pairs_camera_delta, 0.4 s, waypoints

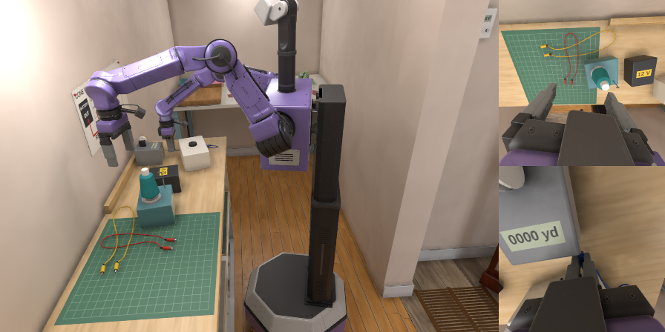R -382 -85 1640, 5 87 50, -4 -50 87, 10. L -395 -36 1030, 5 87 50, 18 -50 85, 94. Base. Camera 770, -5 -87 -50

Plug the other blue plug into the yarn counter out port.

R: position x=+0 y=+2 z=-4 rotation rx=-0.1 ry=+0.0 rz=+0.0 grip=-10 | L: position x=+0 y=+0 z=+0 | base forward=+0 left=+0 turn_left=+0.0
